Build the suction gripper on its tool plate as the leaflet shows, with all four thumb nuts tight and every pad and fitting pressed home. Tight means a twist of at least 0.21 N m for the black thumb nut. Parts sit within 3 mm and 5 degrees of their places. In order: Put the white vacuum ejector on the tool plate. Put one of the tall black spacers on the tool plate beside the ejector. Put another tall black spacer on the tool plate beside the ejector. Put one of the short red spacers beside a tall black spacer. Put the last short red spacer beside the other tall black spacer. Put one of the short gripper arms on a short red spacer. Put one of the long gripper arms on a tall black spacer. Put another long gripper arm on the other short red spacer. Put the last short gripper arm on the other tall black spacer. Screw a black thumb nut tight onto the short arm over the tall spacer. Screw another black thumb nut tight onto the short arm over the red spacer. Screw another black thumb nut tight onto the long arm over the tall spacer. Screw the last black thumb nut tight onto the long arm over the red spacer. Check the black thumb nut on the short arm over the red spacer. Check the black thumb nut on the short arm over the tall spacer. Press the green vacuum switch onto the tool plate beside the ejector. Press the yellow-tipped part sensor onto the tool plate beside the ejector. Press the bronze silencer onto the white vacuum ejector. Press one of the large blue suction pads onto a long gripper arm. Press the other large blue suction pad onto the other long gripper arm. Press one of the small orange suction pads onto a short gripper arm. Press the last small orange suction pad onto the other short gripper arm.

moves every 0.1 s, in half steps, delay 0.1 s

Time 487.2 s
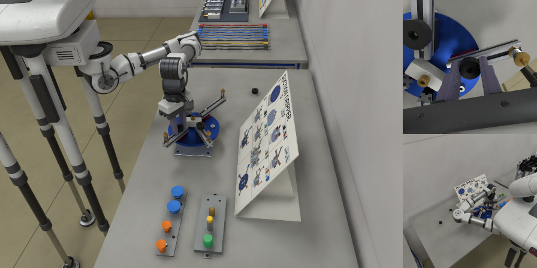C539 R473674474501600499430500428028e481636562

R500500500500510500500
R500500500500510500500
R500500500500508500500
R500500500500508500500
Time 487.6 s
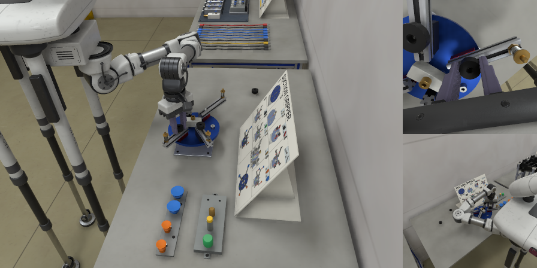C539 R473674474501600499427500432028e481637562

R500500500500510500500
R500500500500498500500
hold
hold
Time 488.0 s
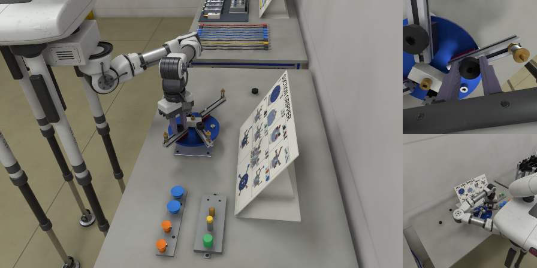C539 R473674474501600499426500432028e482637562

hold
hold
R500500500500500500515
hold
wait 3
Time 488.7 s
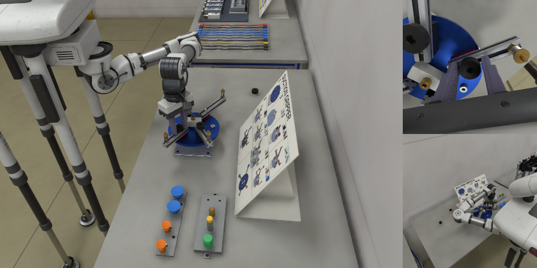C539 R473674474501600499427500432041e481637562

hold
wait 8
R500478502e495468503
R500452502e485432508
R500424502500498500500e473396509
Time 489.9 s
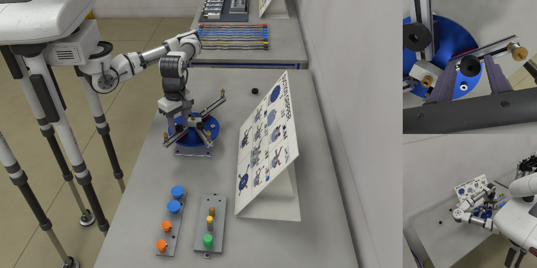C539 R473671474501600499426500432043e481635562

R502412508502494501500
R514428531502484501500e468446527
R525462560500472500500
R534486576500464500500
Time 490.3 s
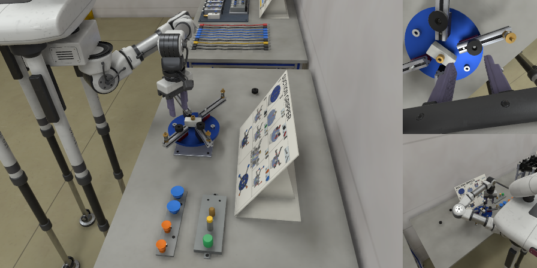C539 R475656478500600500432500427043e476618565

R534496578500462500500e451504566
R533502574500464500500e438480565
R533502574500464500507e434472558
R532498577500462500500
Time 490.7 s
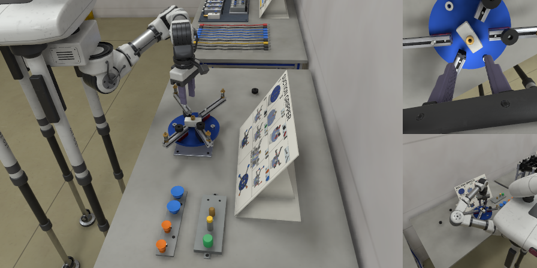C539 R482655494500600500453500411043e465617579

R532500577500462500500
R534500578500464500500
R532500578502464500500
R532502578502462500500
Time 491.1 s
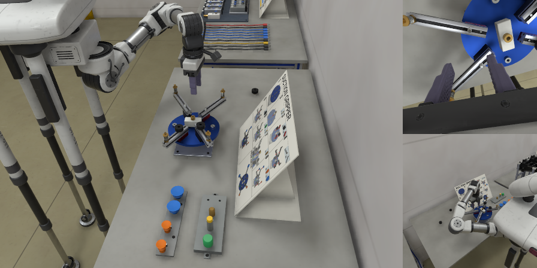C539 R490655512500600500482500402050e451617591

R532502578502462500500e452500531
R534502576500464500500
R537502573500464500500
R543508572500462500500
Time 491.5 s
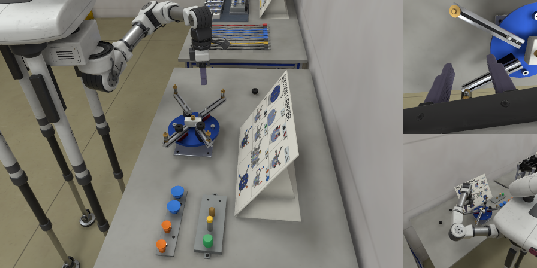C539 R496656526500600500505500400050e444618596

R551514570502462500500
R558518566502464500500
R563520560500464500500
R568526557500464500500
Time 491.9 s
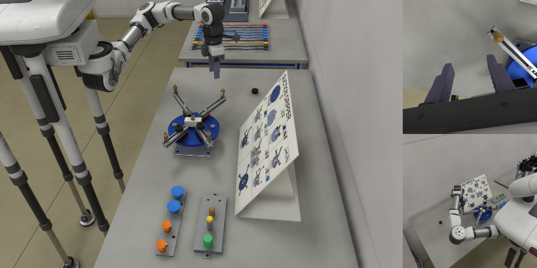C539 R507659540500600500532500405050e440619598

R571532558502464500500
R574534557501462498500
R579534558500462498500
R578534556500464498500
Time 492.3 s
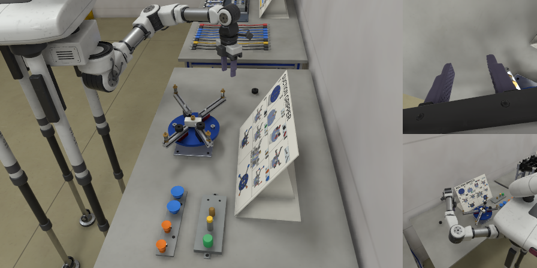C539 R522665552500600500556500417050e444621597

R578534556502464500500
R578534554502464500500
R578536554500464498500
R571546552500466498500
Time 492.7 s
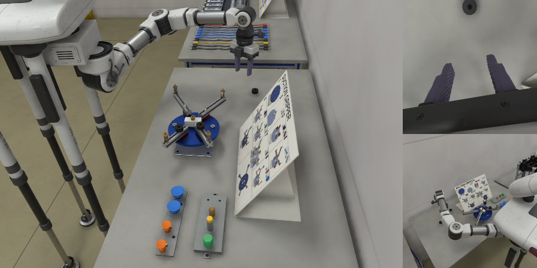C539 R540673566499600500577500437050e454626592

R563556546501472498500
R545566530501482498500
R525568516502492500500
R512554505
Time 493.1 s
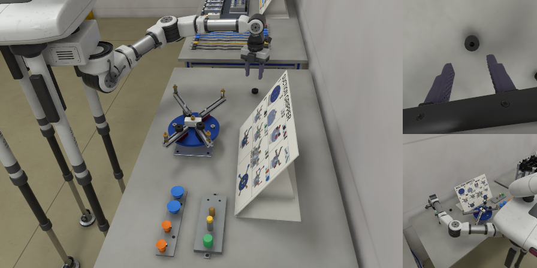C539 R549684573500600500586500449050e460631589

R504536501
R501518498500500498500
hold
R500500500
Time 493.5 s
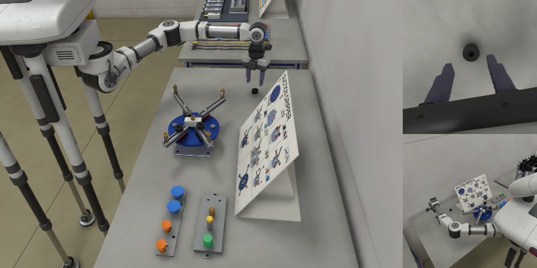C539 R550691573500600500586500449050e461635588

hold
R500502500500500500493
R500508500
R502518500
R504532499
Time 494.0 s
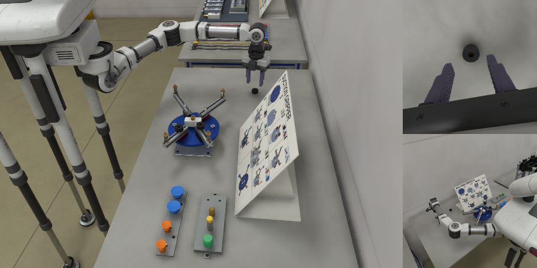C539 R550692573500600500586500449050e461635589

R506542500
R504542501
R502534501
R500524502
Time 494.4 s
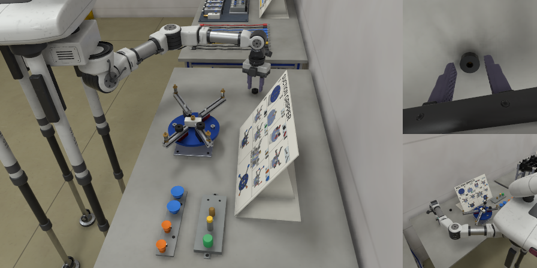C539 R550700573500600500586500449043e461640588

R500516502
R500508500
hold
hold
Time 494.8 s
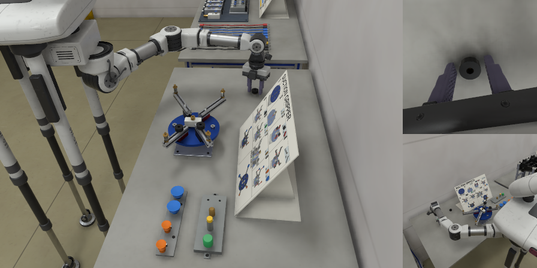C539 R550703573500600500586500449043e461641588

hold
R500498500500500500495
R500496500500500500460
R500496500500500500460
R500498500500500500460
hold
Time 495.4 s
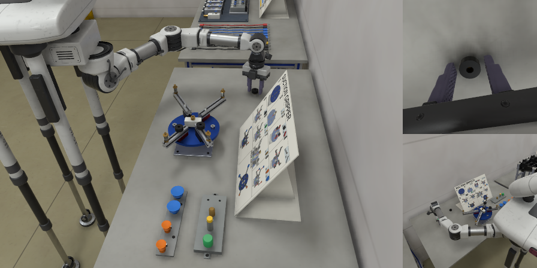C539 R550702573500600500586500449043e461641588

R500500500500500500471
hold
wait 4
R500480500
R500456498
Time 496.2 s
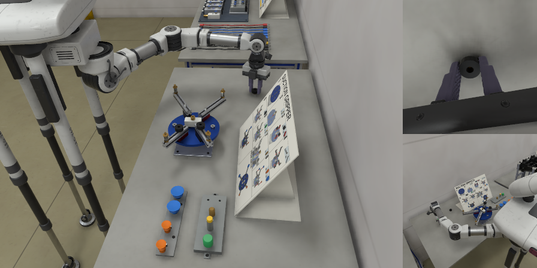C539 R550702573500600500586500449028e461641588

R495426495500496500500
R485412491500492500500
R468410479500482500500
R452420465500472500500
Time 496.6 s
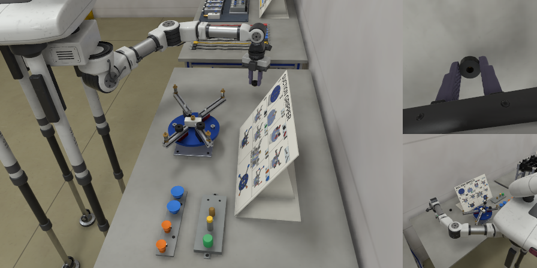C539 R549686572500600500588500452028e459631589

R446426458500468500500
R445428456499466502500
R445428454499464502500
R443428453499464502500
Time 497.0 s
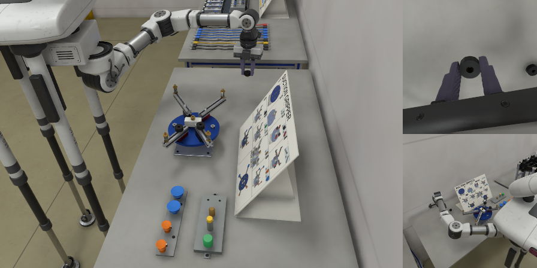C539 R539673564501600501596500471028e453624592

R440434451500464500500
R439444447500464500500
R438462442498464500500
R434476436499464502500
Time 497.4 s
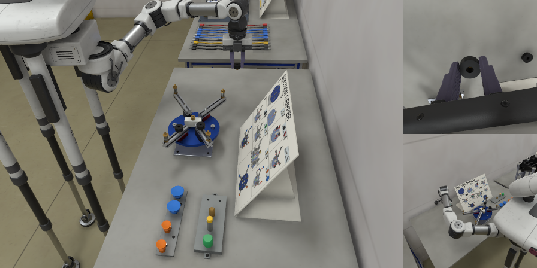C539 R527659554501600501600499496028e446615593

R429490431499464502500
R426498430499464502500e477486506
R427498426498466500500e487498505
R429496425498466500500
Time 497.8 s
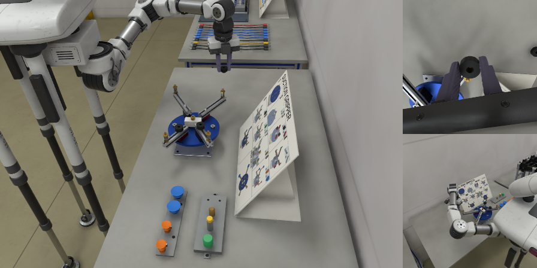C539 R512656541500600501598500521028e441610594

R427496426500466500500e500496500
R425498426500466500500e506504499
R424502427498466500500e507500496
R424504427499466502500e516504492
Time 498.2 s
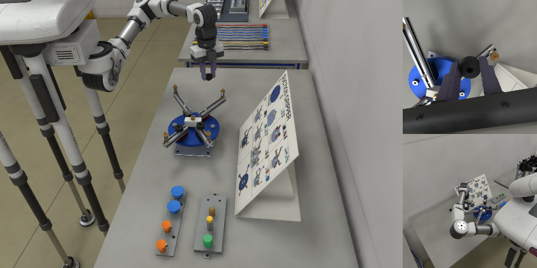C539 R496655524501600501588499547028e440609594

R423500425499466502500e523500486
R428504428498468500500e535508483
R446518443498476500500e531508486
R464534464498484500500
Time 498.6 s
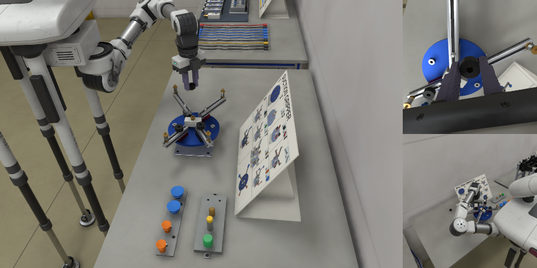C539 R482656511500600500576499564028e444609592

R483540484
R494536493
R500528498500500500500
R500520500
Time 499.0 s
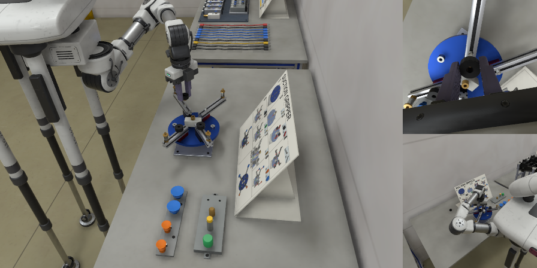C539 R477663506500600500572500570028e447611591

R502514501
R502510500
R500506500
R500502502
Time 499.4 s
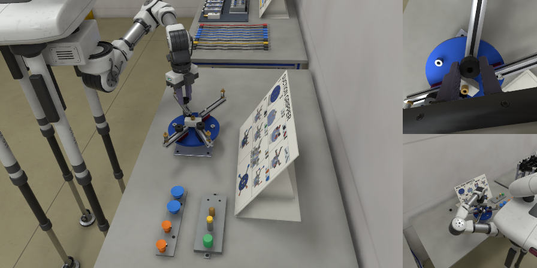C539 R477667506500600500572500570028e448612591

hold
hold
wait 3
R500500502
R499502502
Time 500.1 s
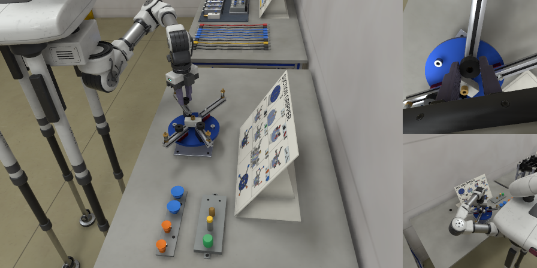C539 R477667506500600500572500570028e448612591

hold
hold
hold
R500502500
R500504502
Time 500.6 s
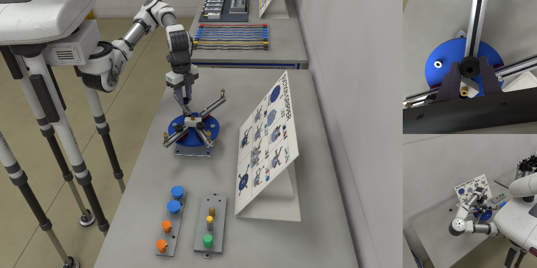C539 R477667506500600500572500570028e447612592

R501504504
R500504502
hold
R500504498
